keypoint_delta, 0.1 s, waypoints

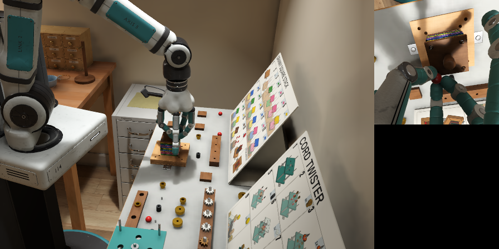R -17 561 936, 0 100 0, 95 0 31, 10, tips 0 -13 146, 88 -29 145, 8 10 146, -8 11 147, -89 -29 145. Base. Camera 658, 1 49 87, 100 -3 0

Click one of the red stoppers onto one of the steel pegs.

R500502500510500504490500497t500506496i500500500m497497498r504495497l500500500 B501500500
